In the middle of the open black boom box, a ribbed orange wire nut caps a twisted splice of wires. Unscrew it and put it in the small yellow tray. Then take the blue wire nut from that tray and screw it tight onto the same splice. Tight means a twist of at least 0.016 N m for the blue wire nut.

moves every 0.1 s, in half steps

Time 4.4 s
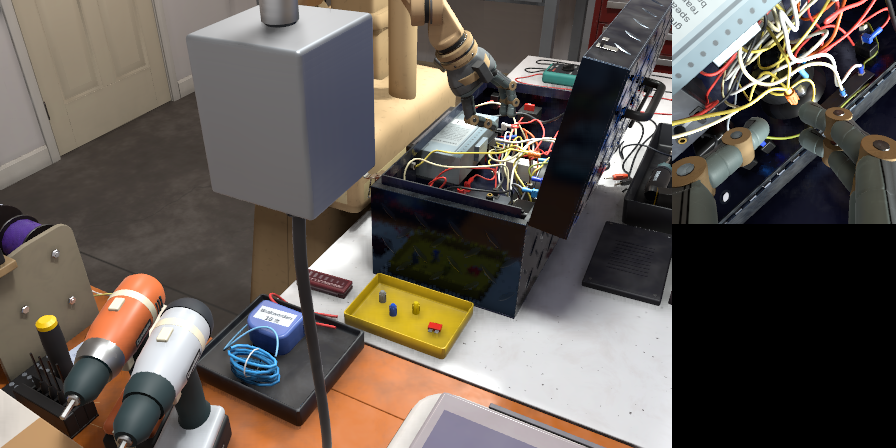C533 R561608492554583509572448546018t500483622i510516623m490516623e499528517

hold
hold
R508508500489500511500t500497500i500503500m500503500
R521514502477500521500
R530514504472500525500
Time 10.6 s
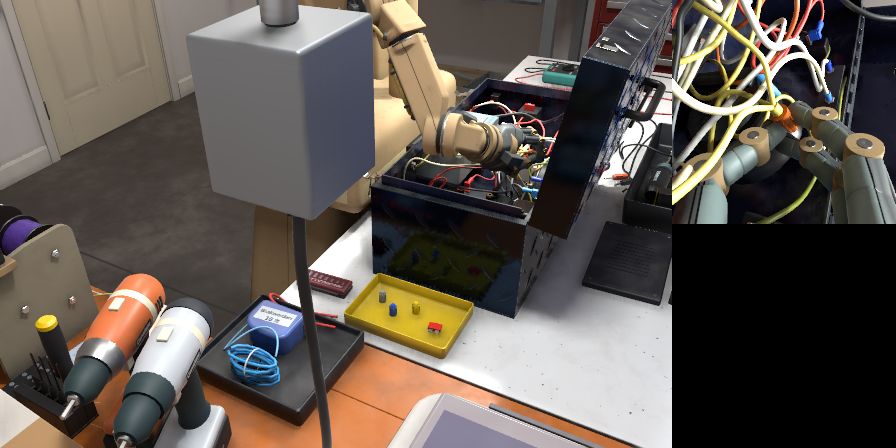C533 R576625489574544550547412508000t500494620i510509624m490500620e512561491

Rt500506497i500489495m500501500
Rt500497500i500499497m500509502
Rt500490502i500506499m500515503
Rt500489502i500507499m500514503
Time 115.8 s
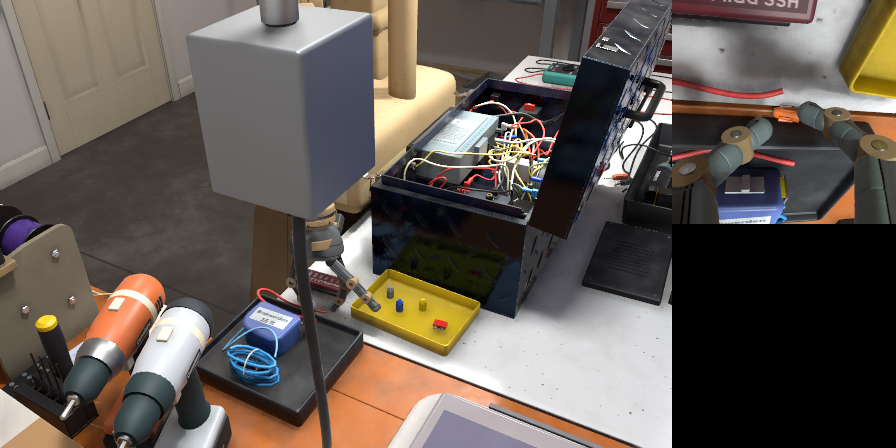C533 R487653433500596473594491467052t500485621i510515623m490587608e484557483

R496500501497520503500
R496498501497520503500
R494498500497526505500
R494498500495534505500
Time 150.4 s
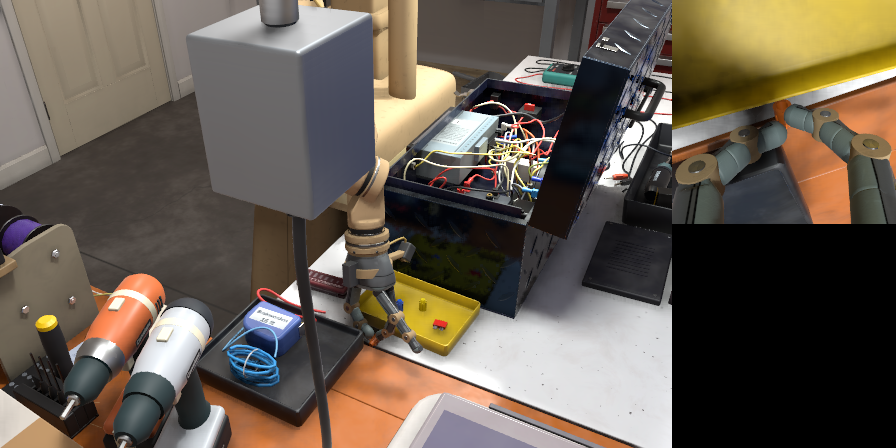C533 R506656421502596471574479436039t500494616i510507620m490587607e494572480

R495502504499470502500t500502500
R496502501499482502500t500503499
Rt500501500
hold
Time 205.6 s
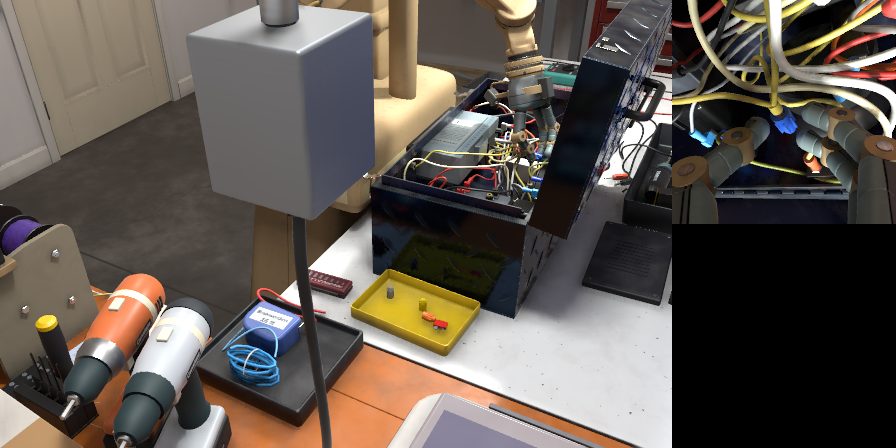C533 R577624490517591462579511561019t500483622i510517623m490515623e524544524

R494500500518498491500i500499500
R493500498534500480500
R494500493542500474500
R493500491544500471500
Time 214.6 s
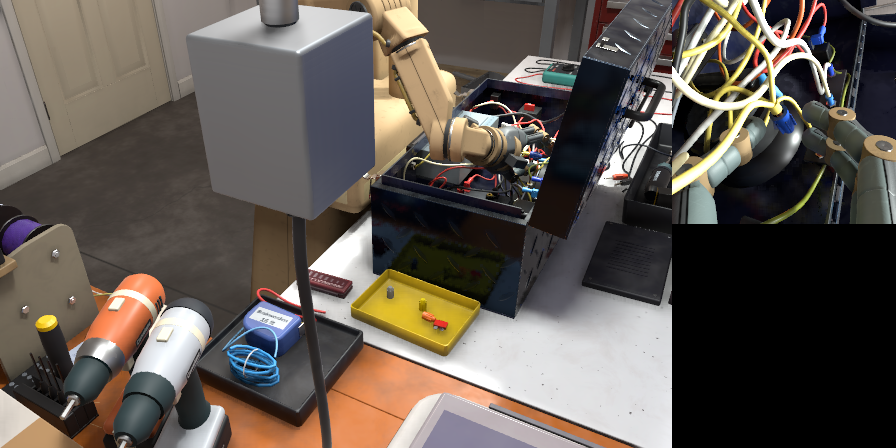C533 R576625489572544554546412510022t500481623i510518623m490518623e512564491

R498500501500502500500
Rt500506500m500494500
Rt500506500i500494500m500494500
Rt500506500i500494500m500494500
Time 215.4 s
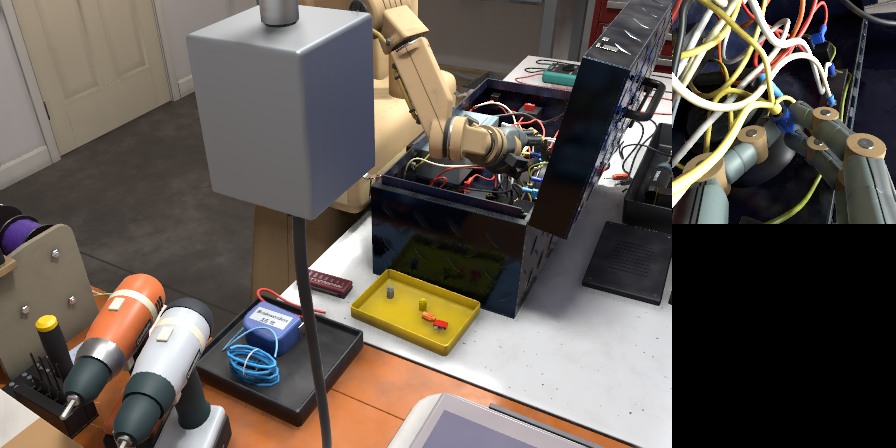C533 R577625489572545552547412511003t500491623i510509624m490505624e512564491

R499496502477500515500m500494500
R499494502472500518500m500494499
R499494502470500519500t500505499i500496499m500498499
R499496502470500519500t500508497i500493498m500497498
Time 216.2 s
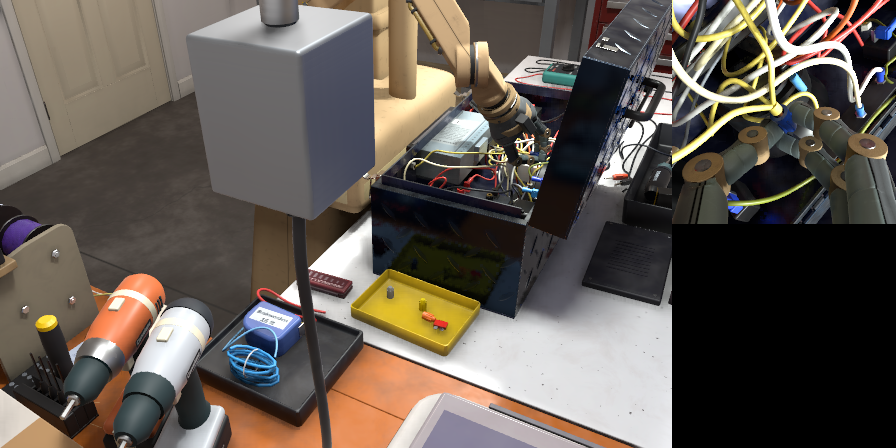C533 R577625489556579525567439543000t500493622i510510624m490500622e514546504

R499496502471500521500
R499496502470500519500m500499500
R499498504472500518500
R499498504472502518500
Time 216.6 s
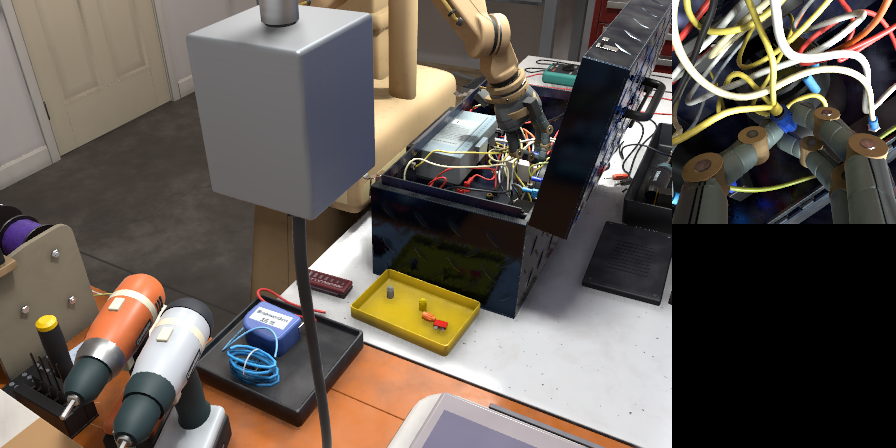C533 R577624490542591503575463555000t500493622i510510624m490501622e516542511

R499498504470502519500
R499496502470500519500
R501498502470500519500
R499498502470502519500
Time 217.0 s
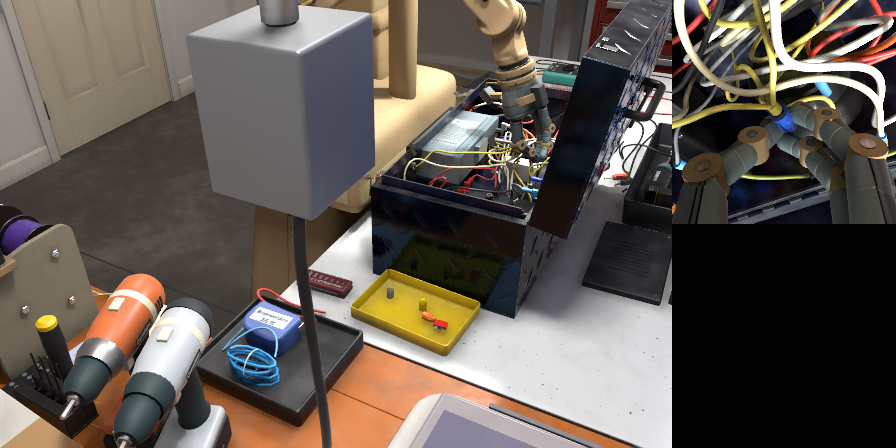C533 R577624490531594485578484560000t500493622i510510624m490501622e519541518

R499498502470502519500
R499500502470502519500
R499500502472502518500
R498498501482500511500
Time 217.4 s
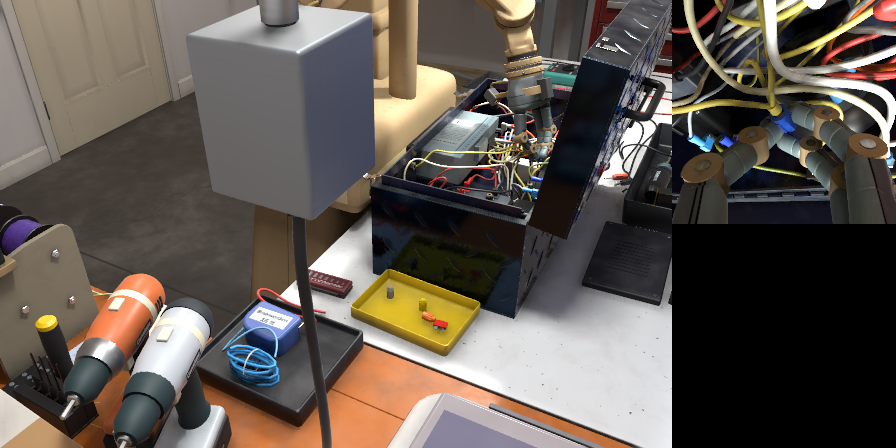C533 R577624491517591462579510560000t500493622i510510624m490501622e523543524

hold
hold
hold
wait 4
Rt500502500i500497499
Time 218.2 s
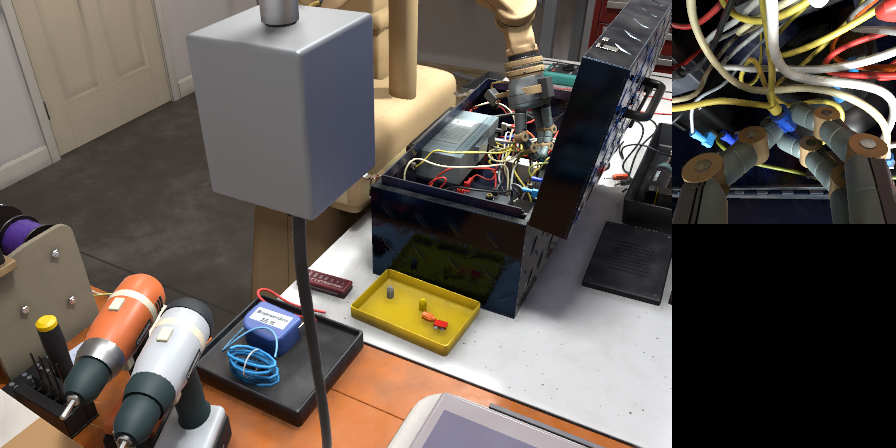C533 R577624490516591461579511560000t500493622i510510624m490501622e524544524

Rt500499500i500499500m500499500
Ri500501500m500501500
Rt500498500i500502500m500502500
Rt500498500i500503500m500504500
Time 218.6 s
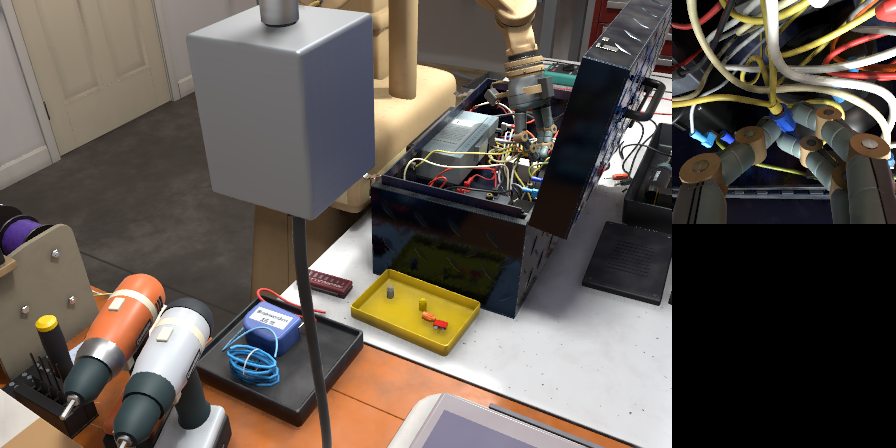C533 R577624490516591461579511560002t500491622i510511624m490502622e524544524

Rt500497500i500503500m500504500
Rt500492500i500507500m500513501
Rt500494500i500504499
Rm500510501
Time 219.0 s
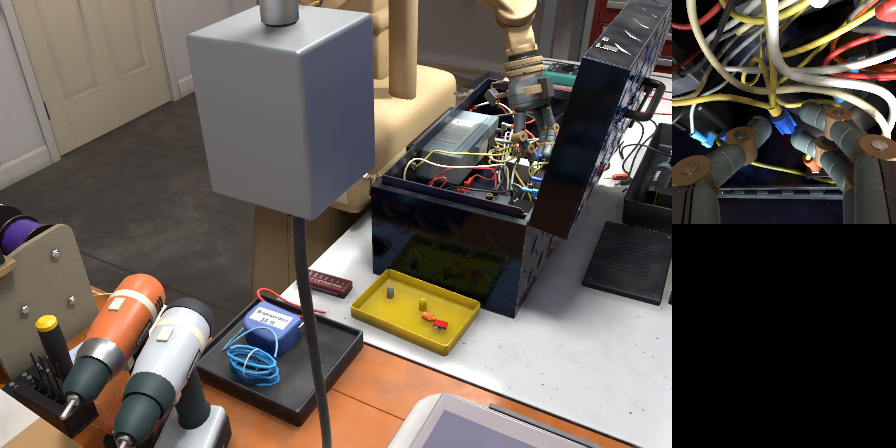C533 R577624491516591461579511560016t500484622i510516624m490512623e524544524

Ri500500499
Rt500499500
hold
R495500497510500493500
R493500496526500482500
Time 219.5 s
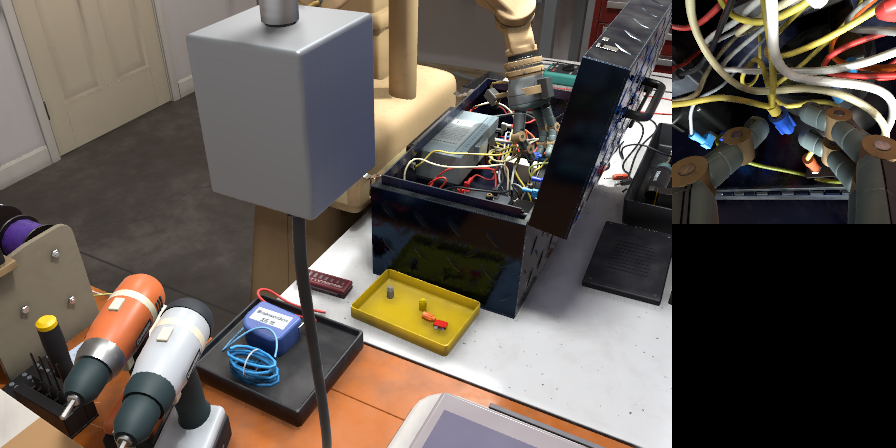C533 R577624490518592464579508560019t500483622i510516623m490515623e523543523

R492500494539500477500
R492500494542500474500
R494500493542500472500
R495500495542498472500
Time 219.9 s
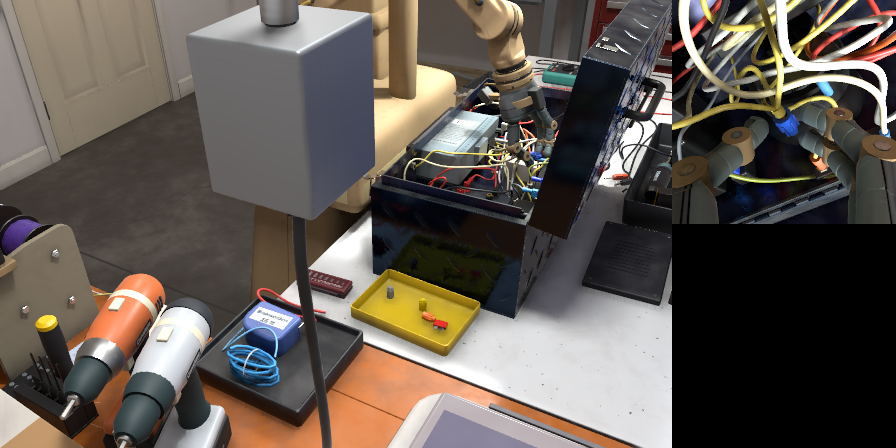C533 R576624490535593492578475558019t500483622i510516623m490516623e517541515

R496500495544498471500
R496502495544498471500
R497502497542498472500
R497502497542498472500
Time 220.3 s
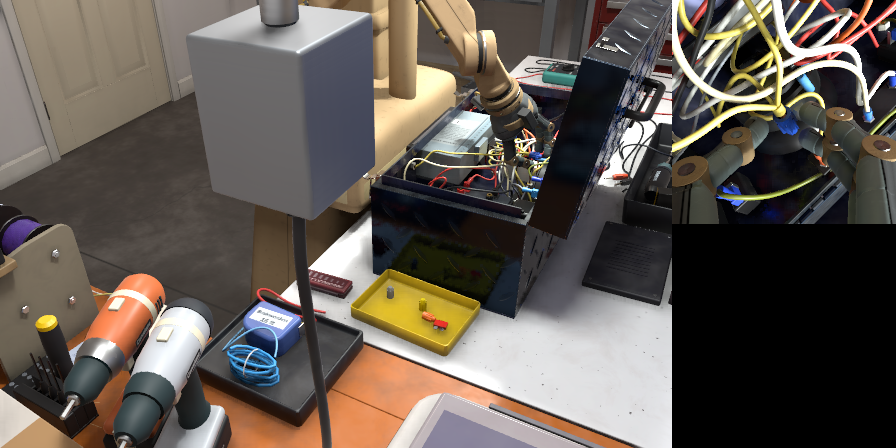C533 R576625489553582522569443545019t500483622i510516623m490516623e514545505

R497502497544498471500
R497504497544500471500
R495504497542500472500
R495504497542500472500
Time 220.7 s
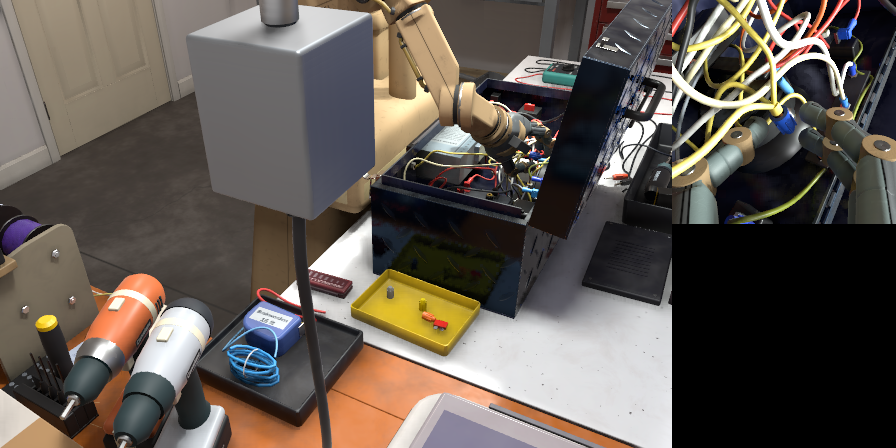C533 R576625489568558545554419522019t500483622i510516623m490516623e513556494

R495502497531500479500
R496500499516500489500
hold
R498500501
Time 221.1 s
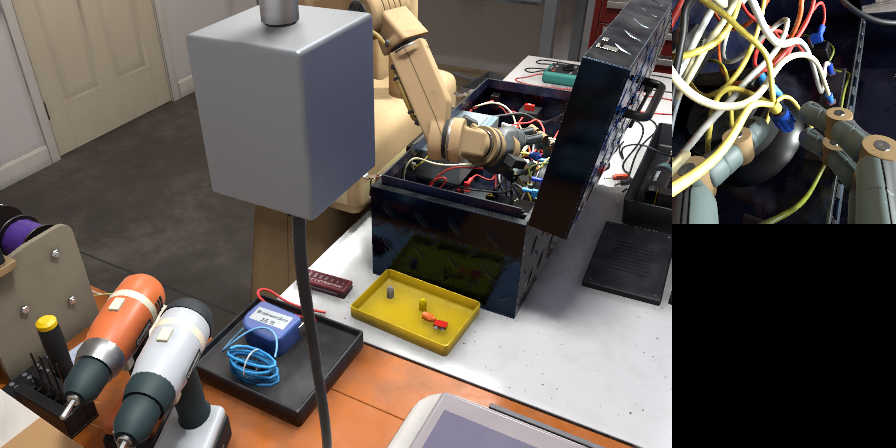C533 R576625489573543553546412509019t500483622i510516623m490516623e512564491

hold
hold
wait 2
R499500502
hold
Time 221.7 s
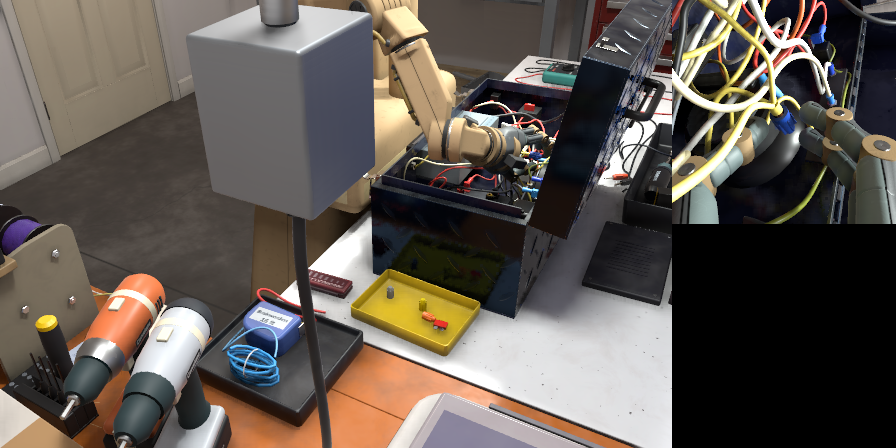C533 R576625489573543553546412509019t500483622i510516623m490516623e512564491

R498498501
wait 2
R498500499499500498500t500504500i500497500m500496500
Rt500506500i500495500m500494500
hold
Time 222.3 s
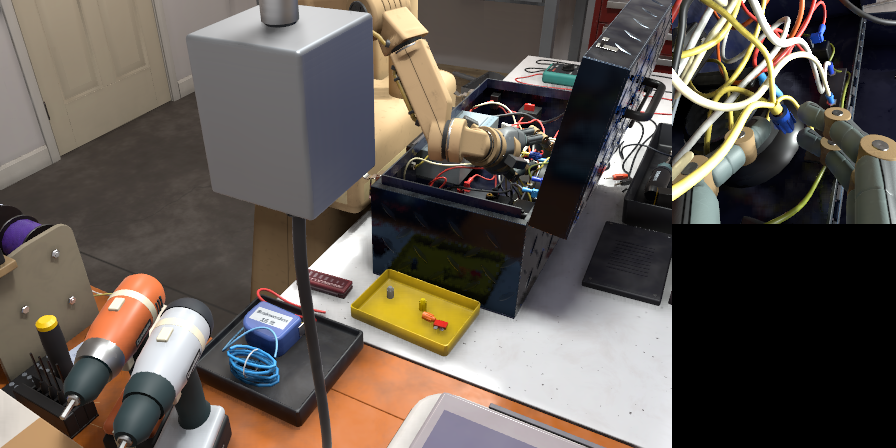C533 R577625489573543553545411510014t500486623i510514623m490513624e512564491

Rt500506500i500495500m500494500
Rt500506500i500495500m500494500
Rt500506500i500495500m500494500
Rt500501500i500499500m500494500
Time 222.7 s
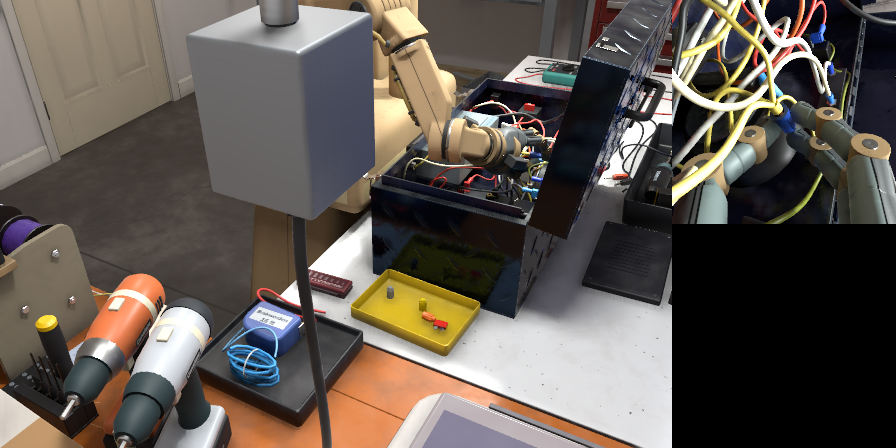C533 R577625489573543553545411510003t500491623i510510624m490507624e512564491

R496498501498502501500i500500499m500494499
R496498501488502508500m500493499
R499496502475500515500t500507497i500495498m500497498
R499494502470500519500t500510496i500492498m500497497
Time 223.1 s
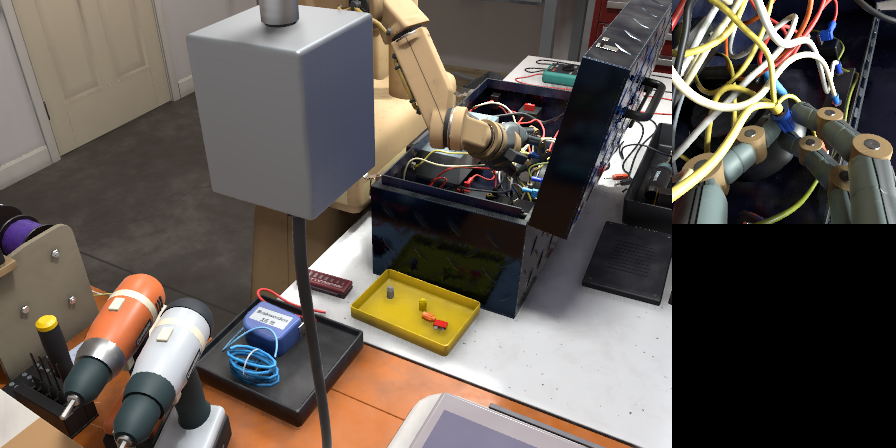C533 R576625489571552548550415518000t500491623i510511623m490501623e512559493

R499494502470500519500t500508497i500493498m500499498
R499494502470500519500
R499496502471502521500t500504498i500495498m500500501
R499496502472502520500
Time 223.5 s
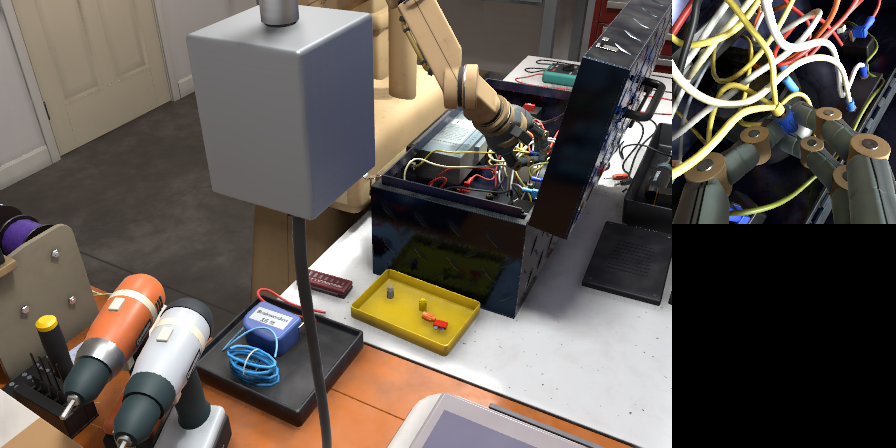C533 R577625489562571533562430535000t500494622i510510624m490501622e513549500

R499496502472500518500m500499500
R499496502470500519500m500499499
R499496502470500519500
R499498502471500521500i500495499
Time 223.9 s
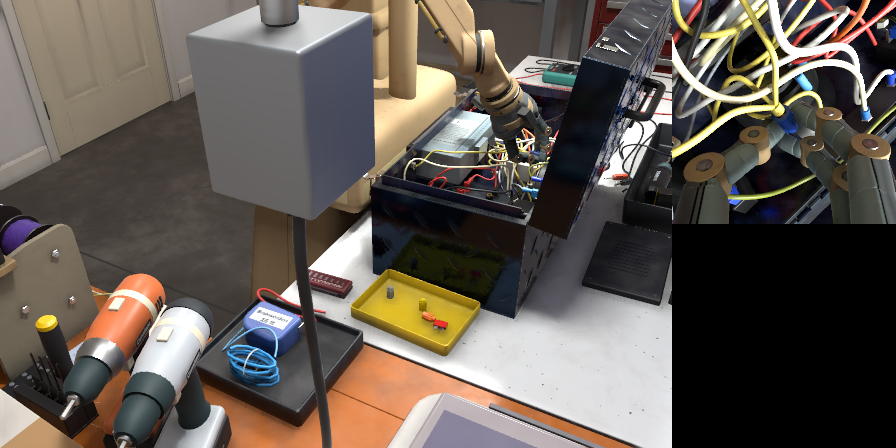C533 R577624489551585515571449549000t500493622i510510623m490502622e515543507

R499498502471502521500
R499496504470502519500
R499496504472502518500
R499498504472502518500
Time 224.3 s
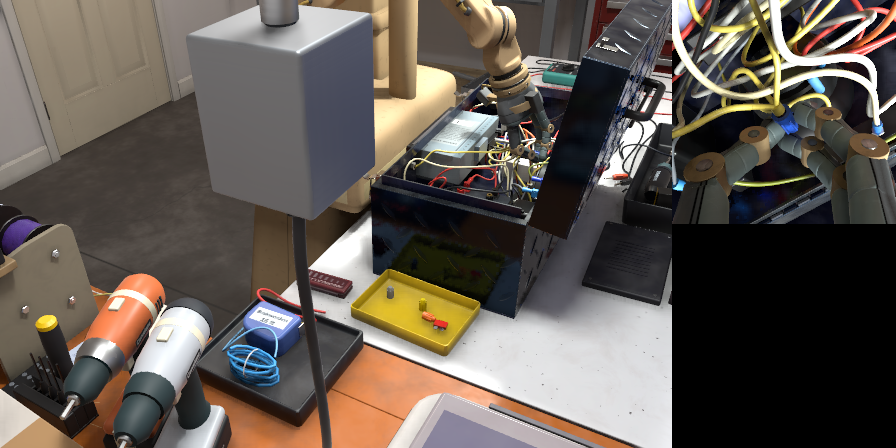C533 R577624490538592495577472557000t500494622i510511624m490502622e517541515

R499500502470500519500
R499498502470500519500
R499498502470502519500
R499500502471502521500
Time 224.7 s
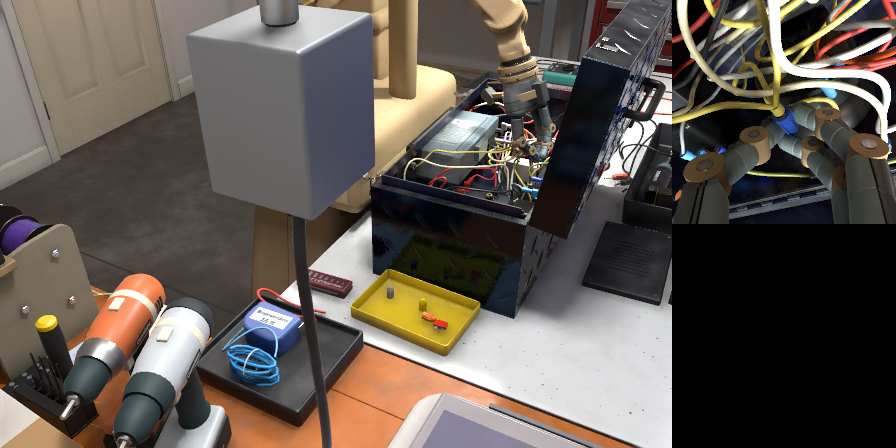C533 R577624490525593473580496560000t500494622i510510624m490502622e521541521

R501498502472502518500
R498498501482502509500
hold
hold
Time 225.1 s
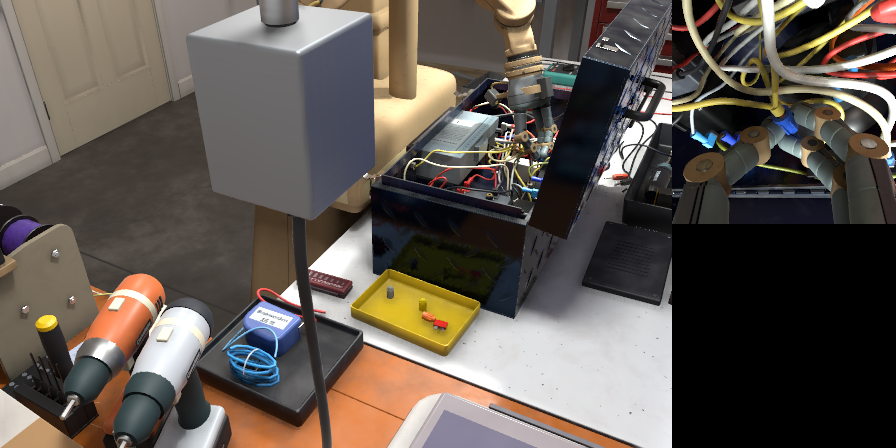C533 R577624491517590461580511559000t500494622i510510624m490502622e524543524

hold
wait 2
Rt500502500i500497499
Rt500501500i500499500m500499500
Rt500499500i500501500m500501500
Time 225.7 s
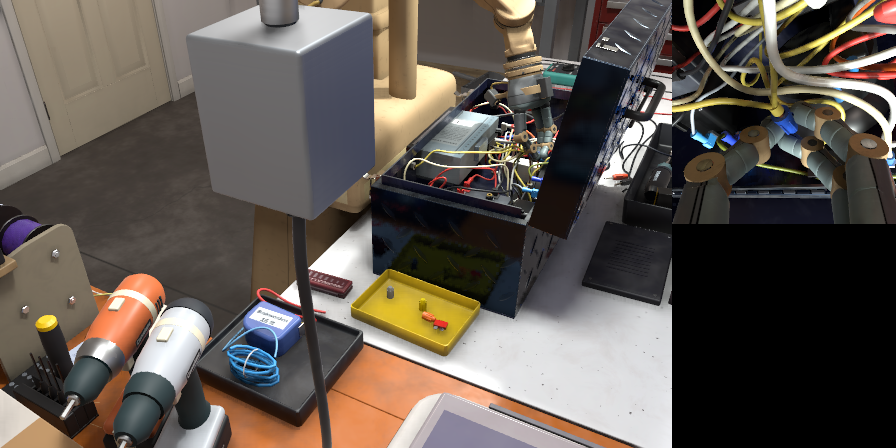C533 R577624490517590461580511559000t500493622i510510624m490502622e524543524

Rt500498499i500502500m500502500
Rt500497500i500503500m500503500
Rt500497500i500503500m500504500
Rt500492500i500507499m500512500
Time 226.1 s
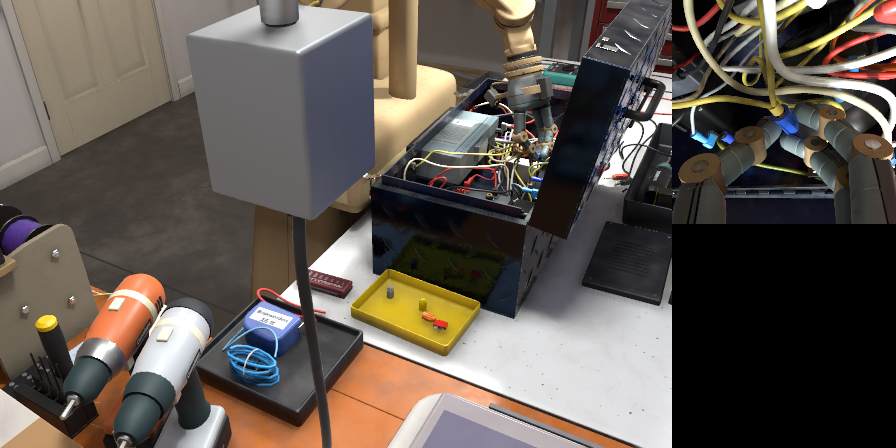C533 R577624490517590461580511559004t500491622i510513624m490504622e524543524

Ri500504499m500511501
Ri500502499
Rm500505501
hold
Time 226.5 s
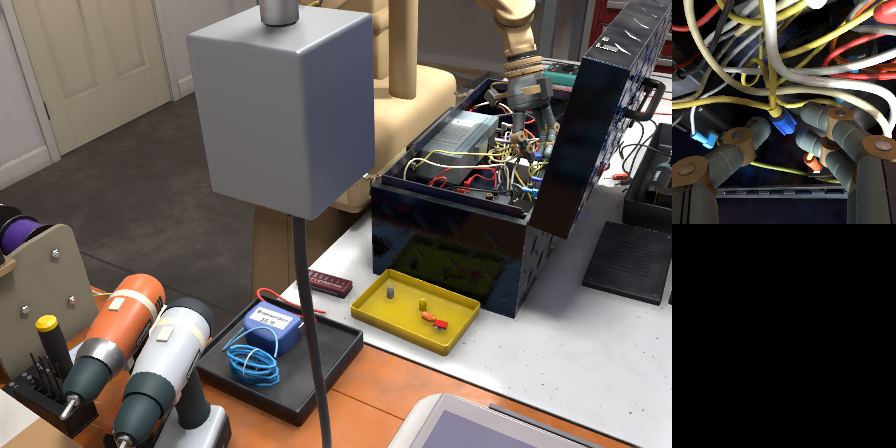C533 R577624490517590461580511559018t500484622i510517623m490515623e524543524

hold
R496500499509500495500m500501500
R495500497527498484500
R493500496539498475500
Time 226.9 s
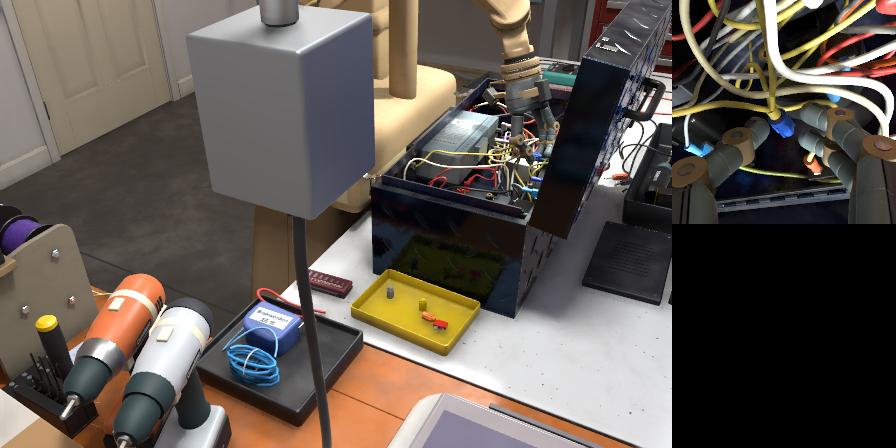C533 R577624491524593473580497560019t500484622i510517623m490516623e522542522

R492498494542498472500
R494498493542500472500
R496500493544500471500
R495502495544498471500
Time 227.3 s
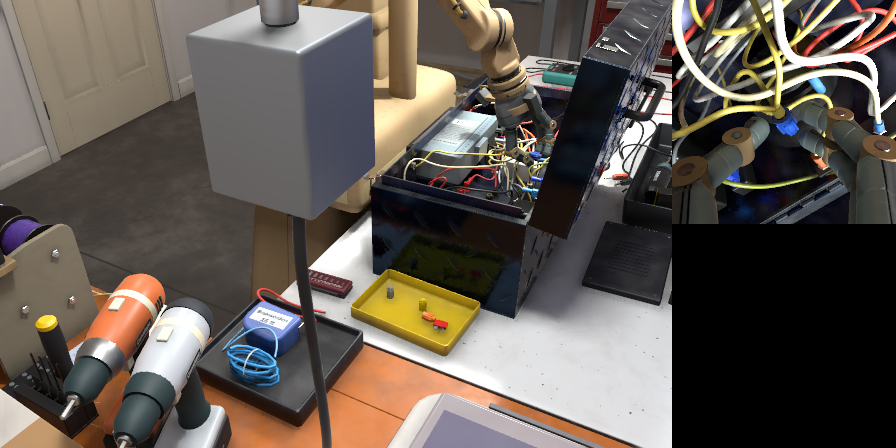C533 R576624490543590503576462553019t500484622i510517623m490516623e516541513

R496502495542498472500
R496502495542498472500
R497502497542498472500
R497502497541498470500
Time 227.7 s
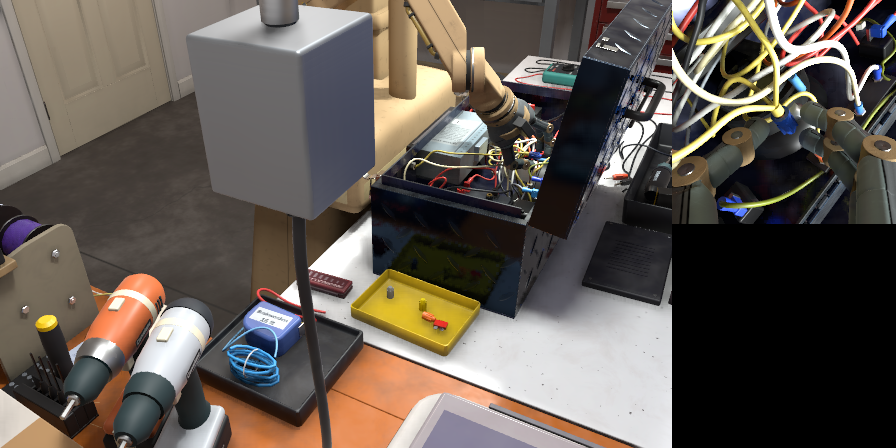C533 R576625489560574531564433537019t500484622i510517623m490516623e514547502

R497504497541498470500
R495504497542498472500
R495504497542498472500
R495502497533500478500
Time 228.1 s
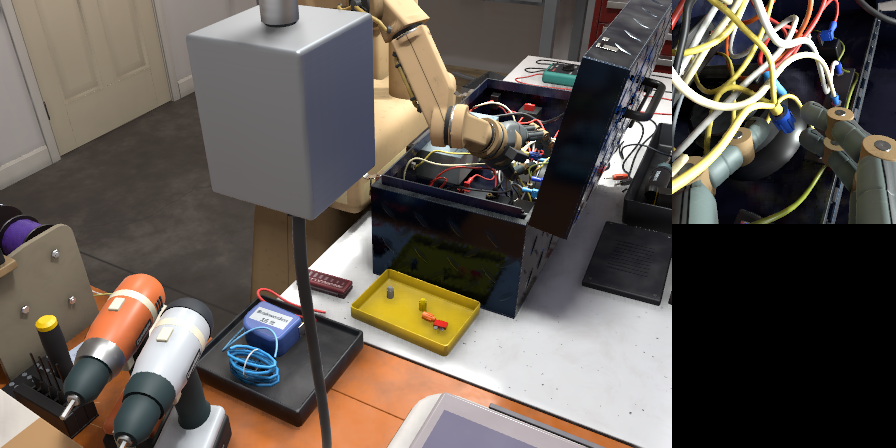C533 R576625489572547551548413513019t500484622i510517623m490516623e512560492

R496502499516500489500
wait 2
R498498501500500500500
Rt500504500i500495500m500495500
hold
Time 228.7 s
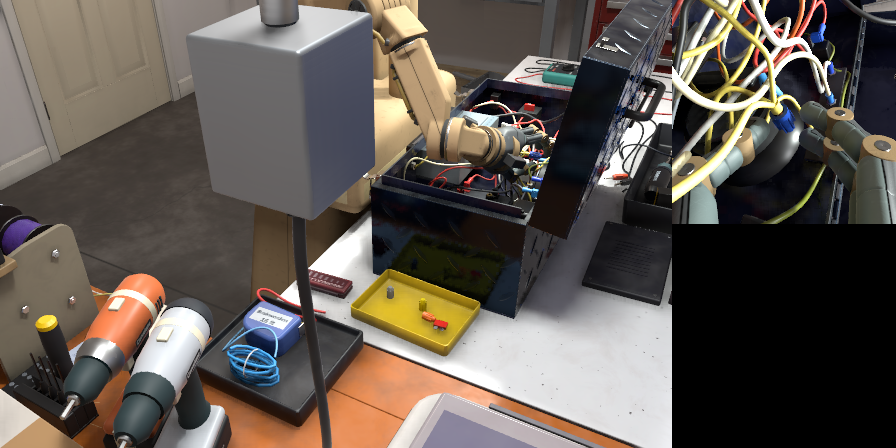C533 R576625489573543552545411510019t500484622i510516623m490516623e512563491

R499500502t500504500i500495500m500495500
Rt500504500i500495500m500495500
Rt500504500i500495500m500495500
Rt500504500i500495500m500495500
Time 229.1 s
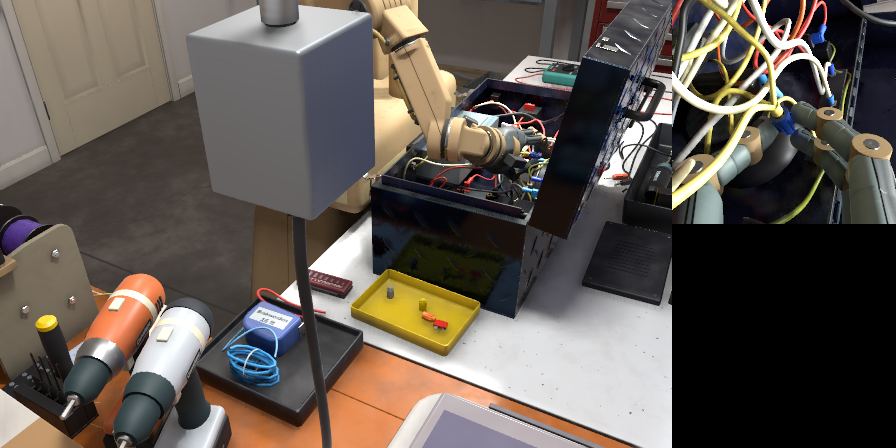C533 R577625489573543552545411510007t500489622i510510623m490509623e512563491

Rt500504500i500495500m500495500
Rt500499500i500499500m500495500
R496496499495500504500t500499500i500500499m500494500
R498496501482500511500m500494500
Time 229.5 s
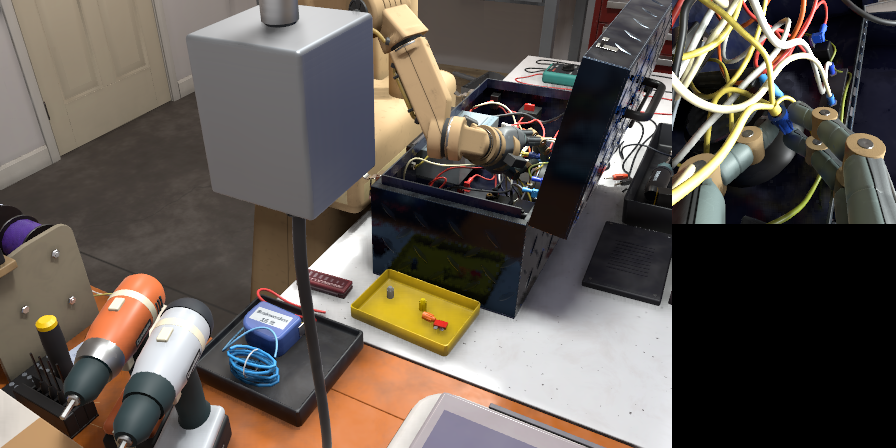C533 R576625489573544552546412510004t500489623i510509624m490505624e512562491

R499496502474500518500t500502499i500497499m500498499
R499494502471500521500t500506498i500494499m500497498
R499494502470502519500t500505498i500495499m500499498
R499496502470502519500
